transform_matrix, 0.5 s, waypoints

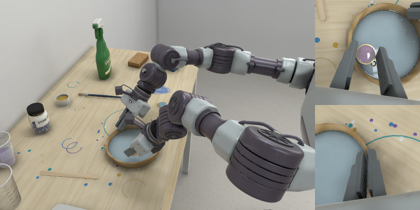R 744 55 26, 45 50 -74, 74 -67 0, 6. L 658 164 58, 61 -19 -77, -30 -95 0, 33. Camera 425 732 693, 20 -77 -61, -97 -24 -1
right matrix: 0.497 0.739 0.455 0.744 0.545 -0.674 0.499 0.055 0.675 0.000 -0.738 0.026; gripper: 0.006
left matrix: 0.738 -0.298 0.606 0.658 -0.228 -0.955 -0.191 0.164 0.635 0.002 -0.772 0.058; gripper: 0.033

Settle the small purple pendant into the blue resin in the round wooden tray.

right matrix: 0.498 0.737 0.456 0.744 0.544 -0.676 0.498 0.055 0.675 0.000 -0.738 0.026; gripper: 0.003
left matrix: 0.618 -0.598 0.510 0.661 -0.458 -0.802 -0.384 0.117 0.639 0.004 -0.769 0.029; gripper: 0.025
